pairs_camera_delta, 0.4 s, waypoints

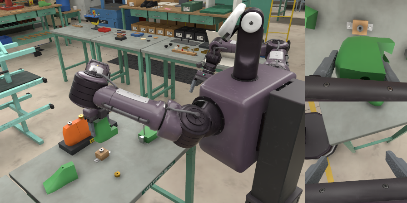R 258 -42 1423, -34 93 15, -64 -34 69, 110. L -229 123 1132, 4 88 48, 64 -39 66, 68. Base. Camera 820, -5 -87 -48

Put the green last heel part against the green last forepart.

R: position x=+1 y=+0 z=+0 | L: position x=+134 y=-44 z=+65 rotation rx=+0.1 ry=-2.4 rz=-1.4 grip=-18 | base forward=+0 left=+0 turn_left=+0.0
